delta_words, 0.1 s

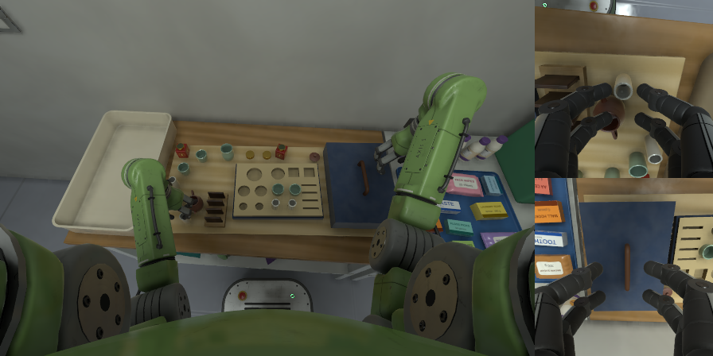R 351 585 350, 0 100 0, -100 0 0, 43, tips 18 -30 147, 18 30 147, -18 30 147, -18 -30 147. L -291 756 276, 0 100 0, -100 0 0, 26, tips 19 21 147, 18 -21 147, -18 -21 146, -18 21 146. Base. Head 0 62. Camera 865, 0 88 47, 100 0 0

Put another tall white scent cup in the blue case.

R right 0 open 1t500500500i500501500m500501500r500501500 L down 7 tipaway 0 close 1t500499500i500500500m500500500r500500500 B500500500
